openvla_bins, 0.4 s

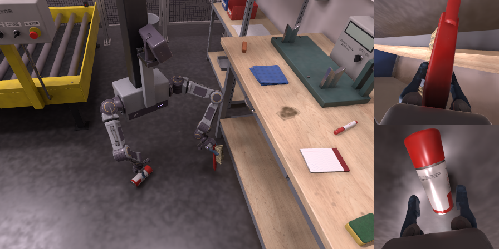R -344 357 1805, -4 68 73, 79 47 -39, 72. L 208 181 1673, 73 67 16, 45 -64 62, 29. Base. Camera 1658, 4 -68 -73

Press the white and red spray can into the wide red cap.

126 144 146 128 128 128 255 128 128 128 128 128 128 72 128 128 128
